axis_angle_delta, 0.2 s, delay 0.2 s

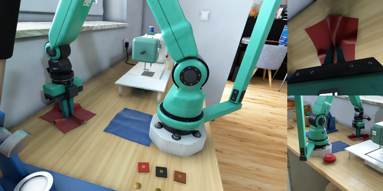R 254 282 773, 0 0 -100, 52 -86 0, 11. Camera -281 318 1098, 75 -49 -44, -51 -86 7

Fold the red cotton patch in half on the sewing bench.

position: 0.0 0.0 -0.1; gripper: 0.1
